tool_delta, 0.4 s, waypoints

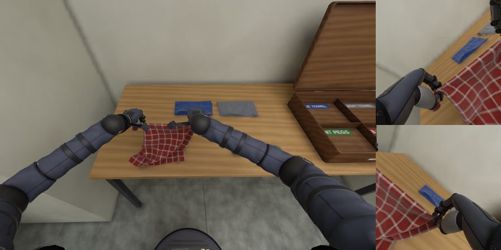R 20 562 477, 0 98 22, -8 -22 97, 0, tips 16 42 123, 24 54 125, 6 54 124, -10 43 56, -22 42 51. L -224 562 473, -1 98 22, -13 22 -97, 0, tips 16 -42 122, 23 -55 124, 6 -53 123, -10 -43 56, -22 -41 51. Base. Head 0 50. Camera 741, 0 77 64, 100 0 0

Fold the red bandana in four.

R473522533500500500500t501508497i499495498m500497499r500500500l501499501 L521473533500500500500t501494498i499505498m500501499r500501500l500500500 B500500500 E500501
